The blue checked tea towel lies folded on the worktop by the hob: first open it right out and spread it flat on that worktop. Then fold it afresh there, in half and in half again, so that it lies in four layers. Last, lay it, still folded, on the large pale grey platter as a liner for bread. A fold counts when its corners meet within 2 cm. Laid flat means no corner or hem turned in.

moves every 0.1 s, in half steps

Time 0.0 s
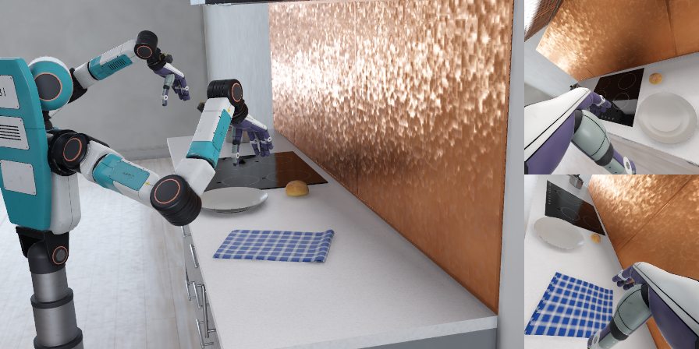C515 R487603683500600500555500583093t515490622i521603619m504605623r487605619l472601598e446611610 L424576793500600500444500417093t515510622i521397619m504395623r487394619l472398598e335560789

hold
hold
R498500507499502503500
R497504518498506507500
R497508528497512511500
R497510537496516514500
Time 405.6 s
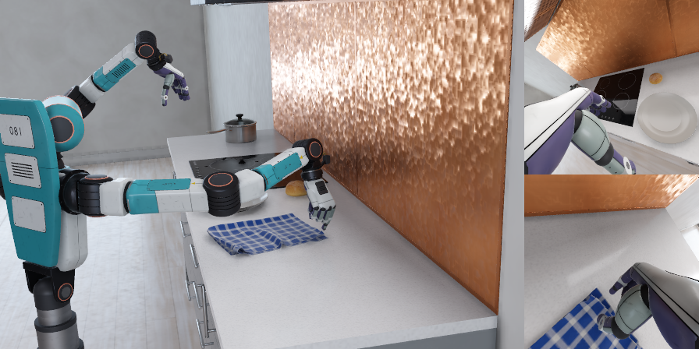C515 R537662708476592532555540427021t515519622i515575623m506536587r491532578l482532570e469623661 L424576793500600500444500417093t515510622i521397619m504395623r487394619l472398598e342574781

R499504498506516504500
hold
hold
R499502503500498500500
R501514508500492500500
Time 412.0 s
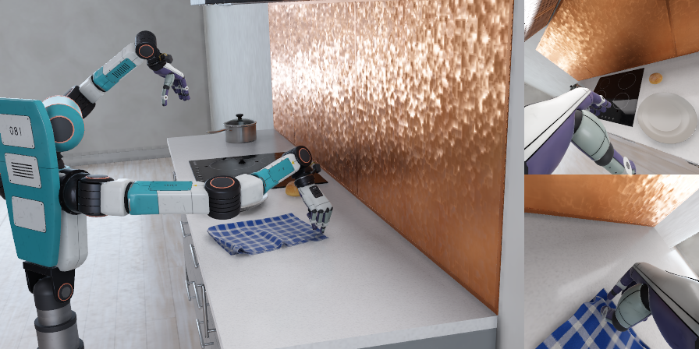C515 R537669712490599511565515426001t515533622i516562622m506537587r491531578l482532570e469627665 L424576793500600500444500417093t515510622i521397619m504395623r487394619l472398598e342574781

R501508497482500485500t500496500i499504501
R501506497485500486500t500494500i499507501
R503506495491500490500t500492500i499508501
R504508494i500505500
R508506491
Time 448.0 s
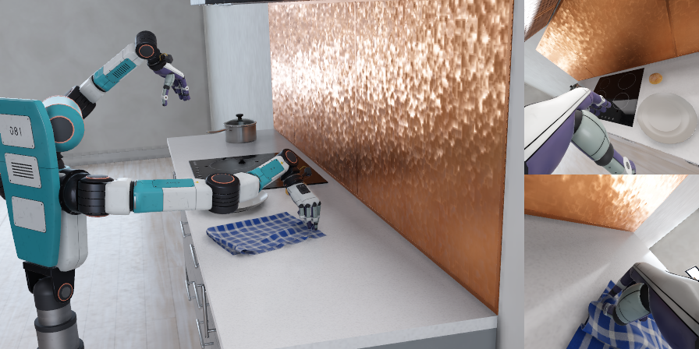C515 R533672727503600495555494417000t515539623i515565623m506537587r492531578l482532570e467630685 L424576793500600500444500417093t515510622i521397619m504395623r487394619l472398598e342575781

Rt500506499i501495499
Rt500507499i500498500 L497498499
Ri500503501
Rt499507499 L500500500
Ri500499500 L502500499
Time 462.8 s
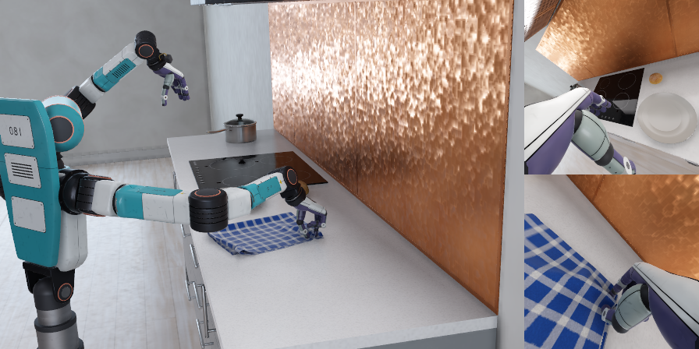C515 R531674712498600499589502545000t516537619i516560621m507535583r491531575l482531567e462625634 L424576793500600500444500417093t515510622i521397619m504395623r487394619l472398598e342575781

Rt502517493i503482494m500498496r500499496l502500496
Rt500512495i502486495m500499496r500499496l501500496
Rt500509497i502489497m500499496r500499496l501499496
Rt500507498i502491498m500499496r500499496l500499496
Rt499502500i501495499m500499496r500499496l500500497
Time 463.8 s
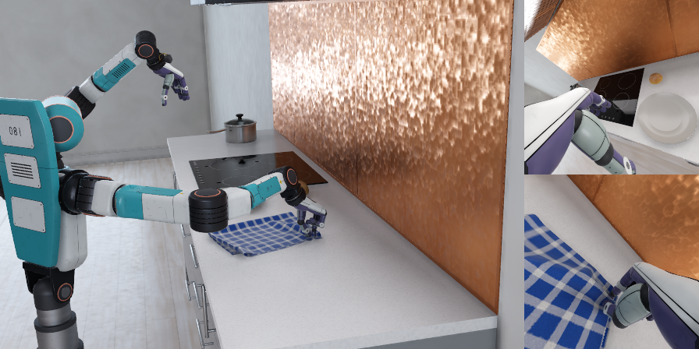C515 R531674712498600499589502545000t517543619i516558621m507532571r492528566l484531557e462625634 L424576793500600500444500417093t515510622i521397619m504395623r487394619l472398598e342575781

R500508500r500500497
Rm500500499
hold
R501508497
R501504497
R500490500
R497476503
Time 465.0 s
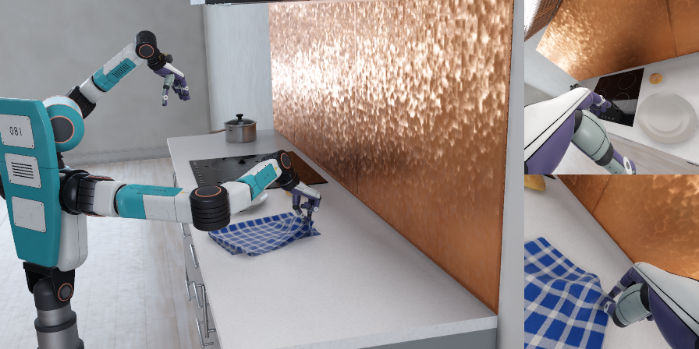C515 R528662716499600499589501545000t517543619i516559622m507532570r492528565l484531557e463624635 L424576793500600500444500417093t515510622i521397619m504395623r487394619l472398598e342575781

R497492503
hold
hold
R500498500502500499500
R498498501
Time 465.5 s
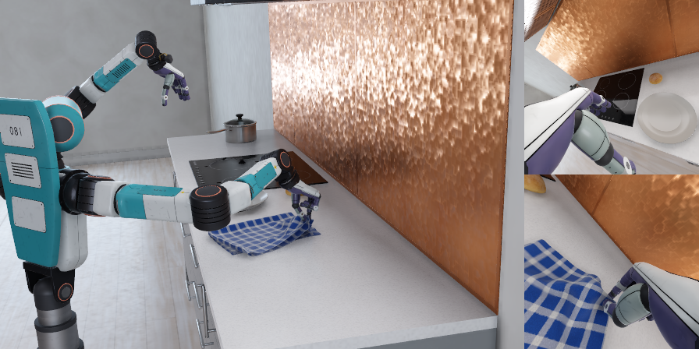C515 R528662717499600500589501545000t517543619i516559622m507532570r492528565l484531557e463624635 L424576793500600500444500417093t515510622i521397619m504395623r487394619l472398598e342575781

R490486509
R480470523
R473460534
R471456535 L497498499
R473456534
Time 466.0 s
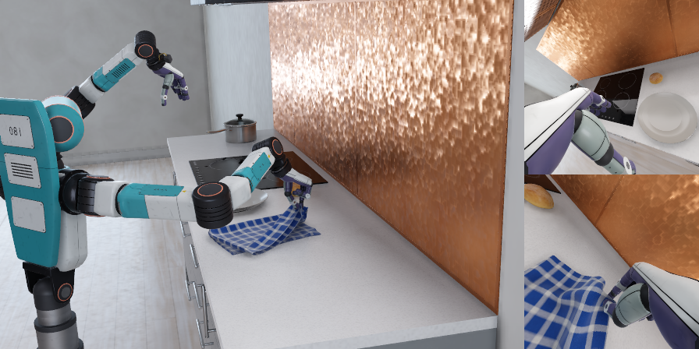C515 R522653724500600500589500545000t517543619i516559622m507532570r492528565l484531557e464624640 L424576793500600500445500417093t515510622i521397619m504395623r487394619l472398598e342575781

R473458534
R473458532
R473458532
R480470523
hold
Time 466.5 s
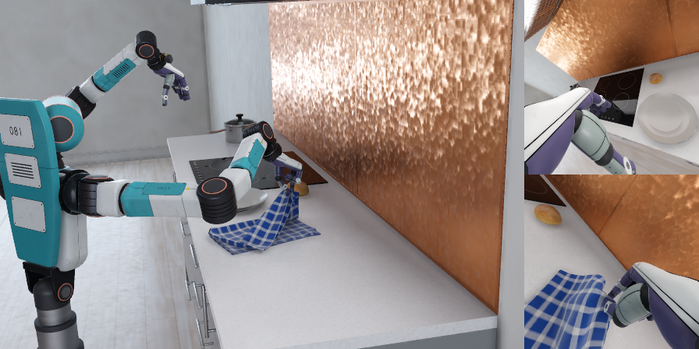C515 R516644732500600500589500545000t517543619i516559622m507532570r492528565l484531557e467623647 L424576793500600500444500417093t515510622i521397619m504395623r487394619l472398598e342575781

R498498501
hold
hold
hold
hold
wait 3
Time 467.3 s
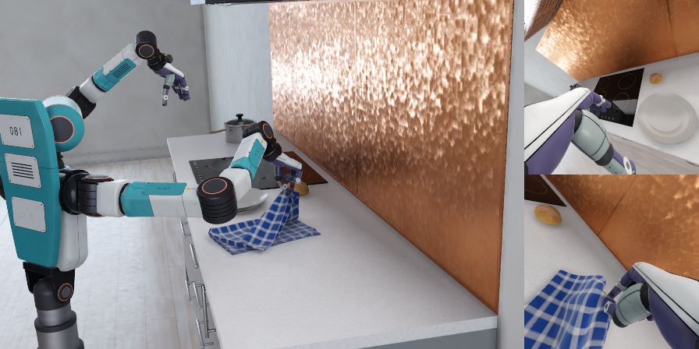C515 R516644732499600500589501545000t517543619i516559622m507532570r492528565l484531557e467623647 L424576793500600500444500417093t515510622i521397619m504395623r487394619l472398598e342575781

R485484530495498497500
R469472560489498493500e513490565
R463466575487498492500e512484582
R465466572487500494500
R464470571487498494500
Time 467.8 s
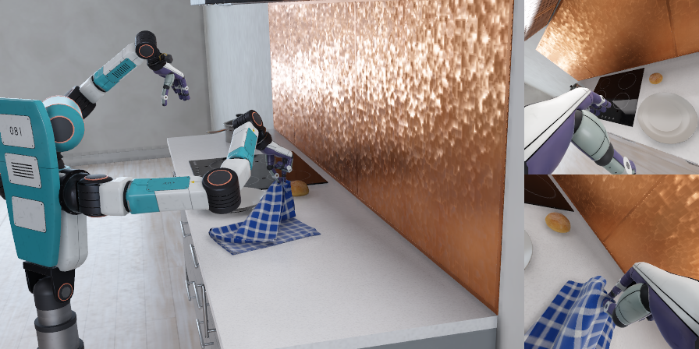C515 R510638744504600492589500546000t517543619i516559622m507532570r492528565l484531557e469621664 L424576794500600500444500417093t515510622i521397619m504395623r487394619l472398598e342575781

R465472572487498492500
R463480575485498492500
R461488574482500491500
R461496574482500489500
R461504574482500489500e476482588
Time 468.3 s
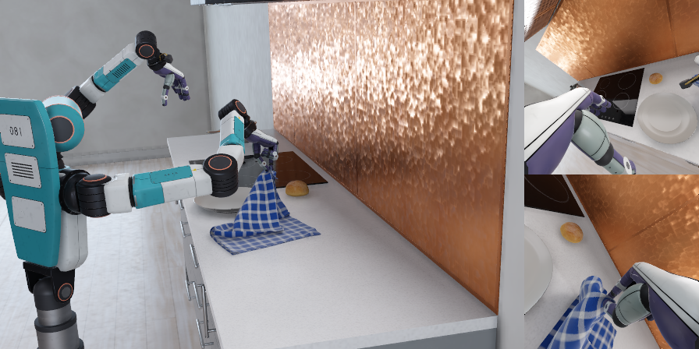C515 R500633766512596476588501547000t517543619i516559622m507532570r492528565l484531557e466617689 L424576793500600500444500417093t515510622i521397619m504395623r487394619l472398598e342575781

R462514571482500491500e472486583
R465524566484500490500e470496577
R467534561486500490500e470504569
R470538556486500490500
R470542556485498492500
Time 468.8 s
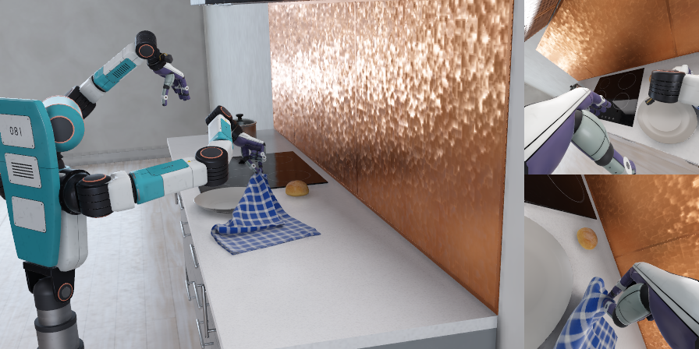C515 R491639782519591463589500547000t517543619i516559622m507532570r492528565l484531557e458616710 L424576793500600500444500417093t515510622i521397619m504395623r487394619l472398598e342575781

R473540553487498492500
R483524531492500494500
R494506508
R499498498
L499498496
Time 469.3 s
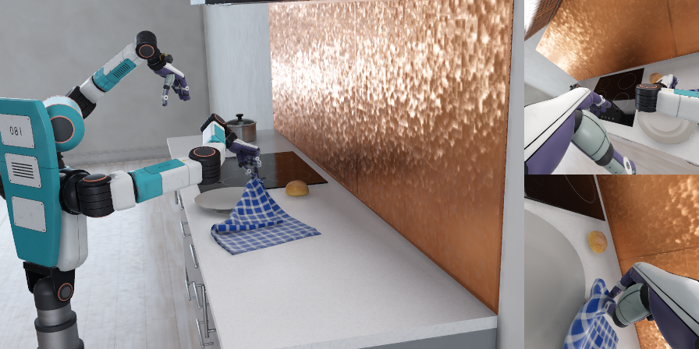C515 R487646790523586455588501547000t517543619i516559622m507532570r492528565l484531557e452617718 L425576793500600500444500417093t515510622i521397619m504395623r487394619l472398598e342575781

hold
R498500501 L499500503
R499500503
hold
hold
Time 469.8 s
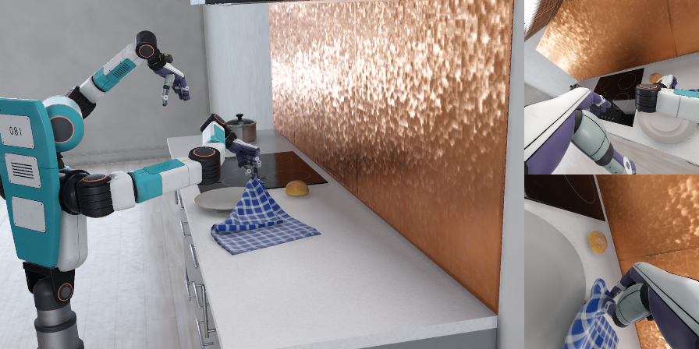C515 R487646790523586455588500547000t517543619i516559622m507532570r492528565l484531557e452617718 L424576793500600500444500417093t515510622i521397619m504395623r487394619l472398598e342575781

hold
R501498496
R498502501497500499500
R491516518492500496500
R481530533487500494500
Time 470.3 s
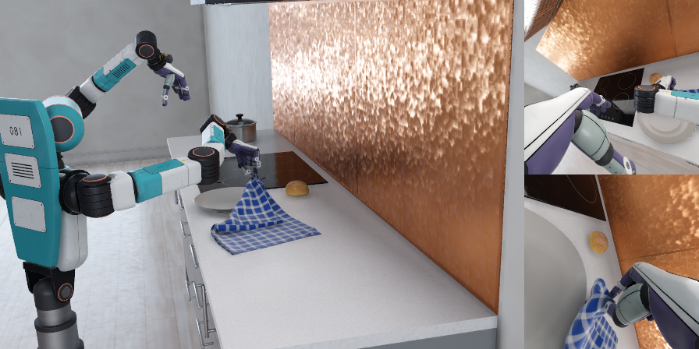C515 R487646791524586454588501547000t517543619i516559622m507532570r492528565l484531557e451618721 L425576793500600500444500417093t515510622i521397619m504395623r487394619l472398598e342575781

R479534538485500492500
R480534536484500490500 L498498501
R483532531487500492500
R483530526489498493500
R487528523491498492500
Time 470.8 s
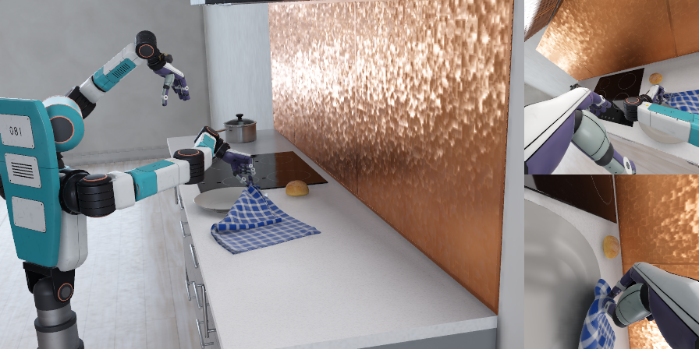C515 R482655800529577443588501547000t517543619i516559622m507532570r492528565l484531557e437621734 L424576793500600500444500417093t515510622i521397619m504395623r487394619l472398598e342575781

R488528521492500494500
R488530523492500496500
R491524518492500496500
R494512508
R499502503499498498500
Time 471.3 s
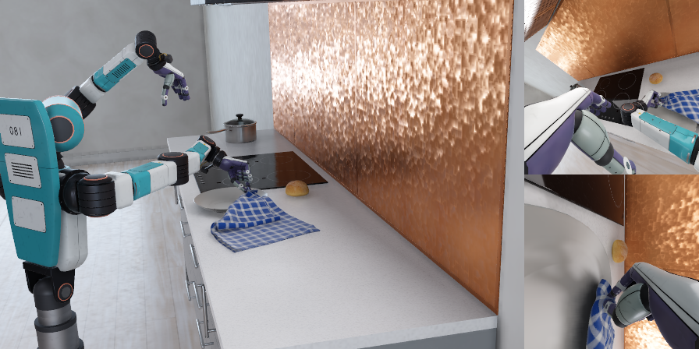C515 R479663805532571437588501547000t517543619i516559622m507532570r492528565l484531557e424625743 L424576794500600500444500417093t515510622i521397619m504395623r487394619l472398598e342575781

hold
hold
hold
Rt503523488i506471487
Rt501511495i503482494m500500503r500501502l500500502
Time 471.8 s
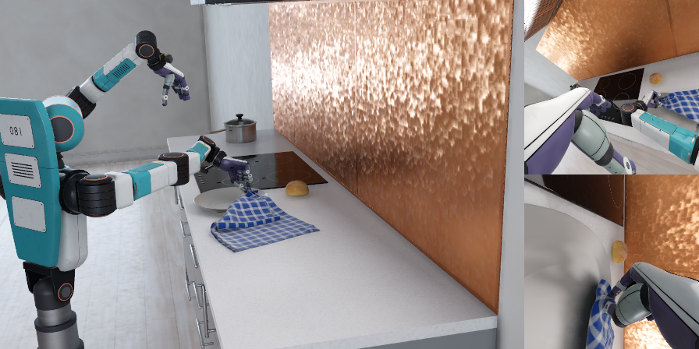C515 R480663805533571437588501547000t517543619i516559622m507532570r492528565l484531557e425625743 L424576793500600500444500417093t515510622i521397619m504395623r487394619l472398598e342575781

Rt499492501i500501500m500501507r500501506l500501508
R497498499t499481502i499512501m500502513r499503512l499502512
Rt498479502i498515501m500502512l499501510
Ri499512501m499503508
R501498497t500495501i500504501m499501503l500501502
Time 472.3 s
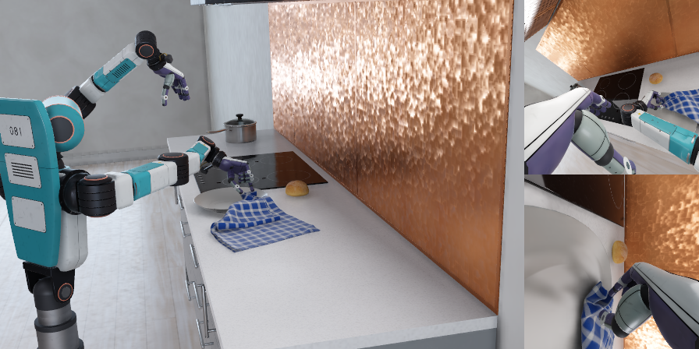C515 R479663806533571438588500547015t515523622i515572623m507535585r491531578l482532569e425625743 L424576793500600500444500417093t515510622i521397619m504395623r487394619l472398598e342575781

Rm500501502l500501502
Rt500501500i500499500
Rt500501500m500501501
hold
hold
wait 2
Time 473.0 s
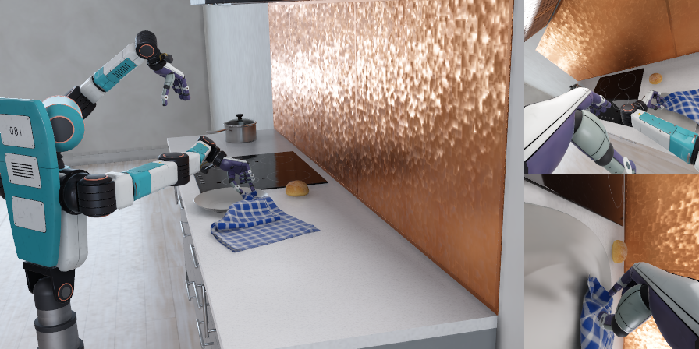C515 R480663805533571437588500547016t515523622i515572623m506536587r491532578l482532570e425625743 L425576793500600500444500417093t515510622i521397619m504395623r487394619l472398598e343575781

R497494503t500498500i500502500
R493478511t500496500i500504500
R488464516t500498500i500502500
R489458512503498501500t500496500i500504500
R497462505506494504500t500495500i500505500
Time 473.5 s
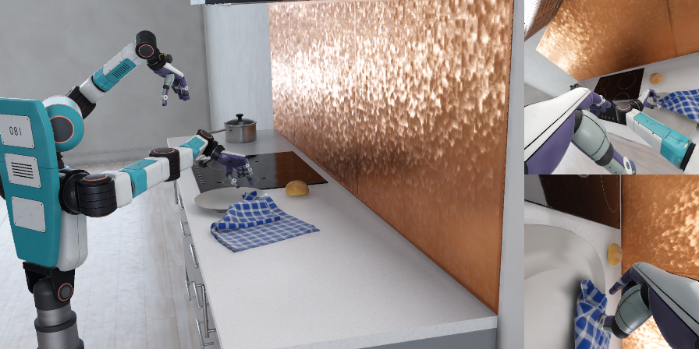C515 R477656808533571438588501548021t515520622i515575623m506536587r491532578l482532570e418621746 L424576794500600500444500417093t515510622i521397619m504395623r487394619l472398598e342575781

R508472491509488508500
R508478480512484511500
R508478474514482512500e597488431
R510478474517480513500
R512476471518478517500
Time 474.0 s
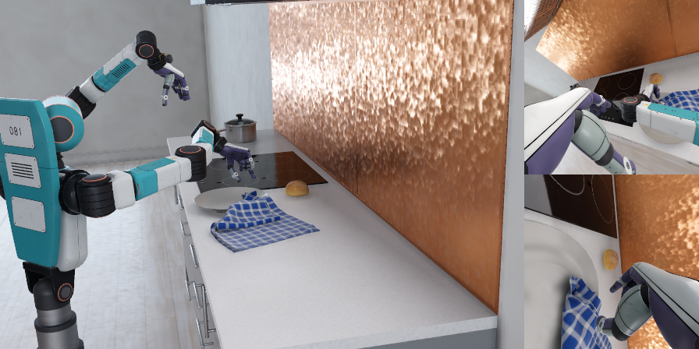C515 R480650804535581452579502561027t515516622i515579623m506536587r491532578l482532570e443618729 L424576793500600500444500417093t515510622i521397619m504395623r487394619l472398598e342575781

R512474467518476517500
R514476464520476517500
R515480463520476517500
R518486458516476518500 L499500498
R517494455509472516500
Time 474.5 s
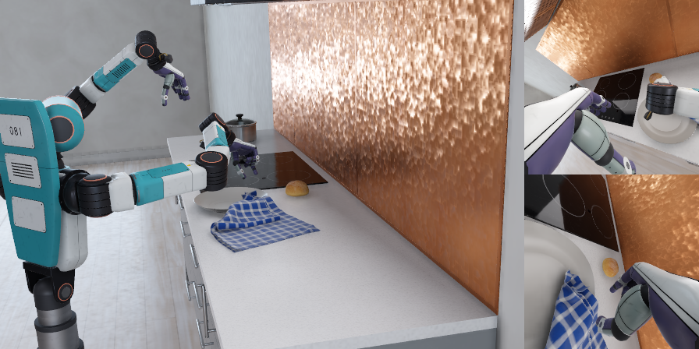C515 R484645795529592475563501578027t515516622i515579623m506536587r491532578l482532570e459620708 L424576793500600500444500417093t515510622i521397619m504395623r487394619l472398598e342575781

R516502451505470515500
R517508448502470514500
R518510446502468514500e526508424
R518512444502468514500
R518512444502468514500
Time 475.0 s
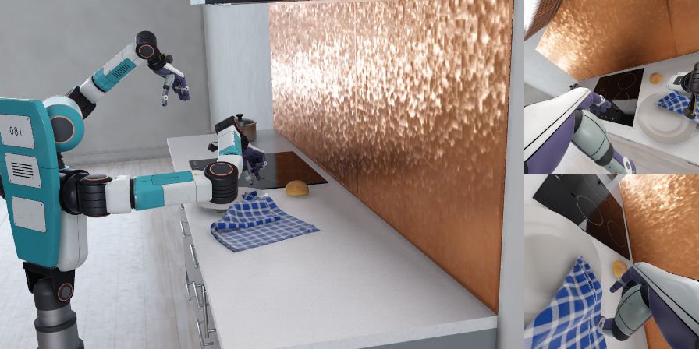C515 R488648781523596486536504593027t515516622i515579623m506536587r491532578l482532570e467623687 L424576793500600500444500417093t515510622i521397619m504395623r487394619l472398598e342575781

R516512446502468514500
R517512448502468514500
R518514446502468514500
R518514446502470514500
R518514446502470514500
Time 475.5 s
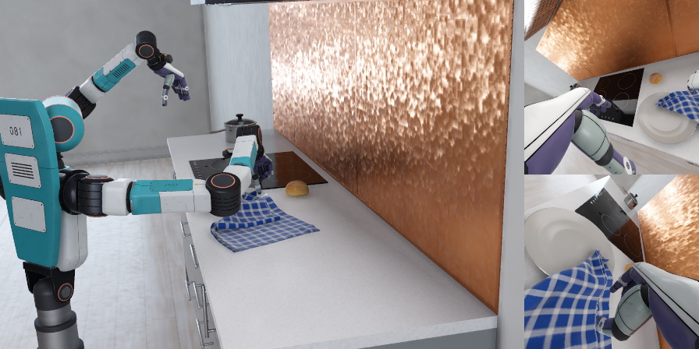C515 R493652767514599494506505600027t515516622i515579623m506536587r491532578l482532570e469627670 L424576793500600500444500417093t515510622i521397619m504395623r487394619l472398598e342575781

R518512446502468512500
R518512446502468512500
R518514446502468514500
R519514448501468515500
R515510455501472510500
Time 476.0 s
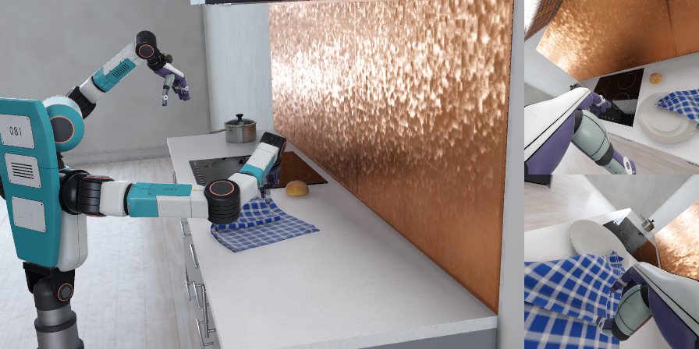C515 R497655752502600499475501597027t515516622i515579623m506536587r491532578l482532570e469629662 L424576793500600500444500417093t515510622i521397619m504395623r487394619l472398598e342575781

R507506477502486506500
hold
R498498501498500501500
hold
hold
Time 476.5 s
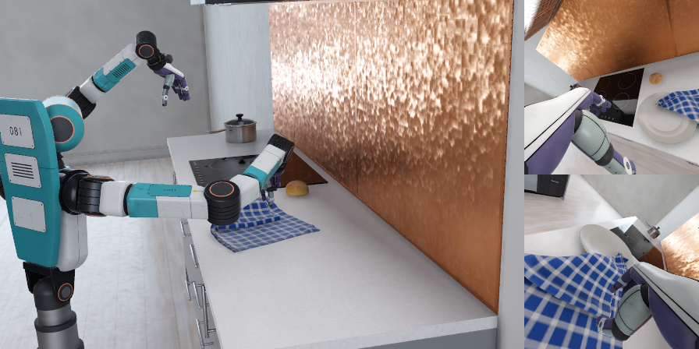C515 R498656750499600500469500595027t515516622i515579623m506536587r491532578l482532570e469630661 L424576793500600500444500417093t515510622i521397619m504395623r487394619l472398598e342575781

R508518506502492499500t500504500i500498500
R515538514502486499500
R516546518503484501500t501511498i501491499m500499498r500499497l501500499
R515542514503484501500t500501500i500499500m500501500r500499500l500500501
R511536509502488499500t500503500i500496500m500500499r500500499l500500501e499506521
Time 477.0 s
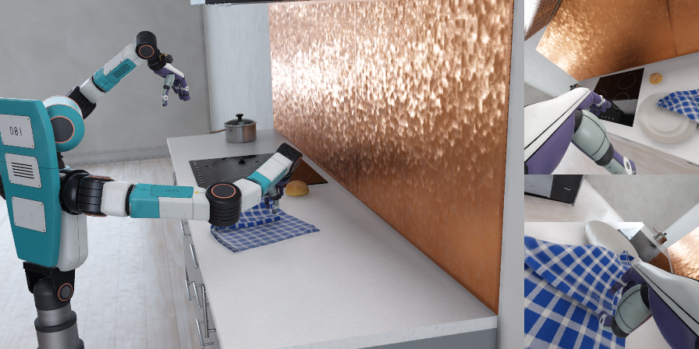C515 R502665753499600502458498591016t516523621i516573623m506536586r491531578l482532569e468633668 L424577793500600500444500417093t515510622i521397619m504395623r487394619l472398598e342575781

R506532504t499496501i499502500m500500501r500500501
R503528501r500500499
R500524500m500500501
R500514500t500499500r500500499
hold
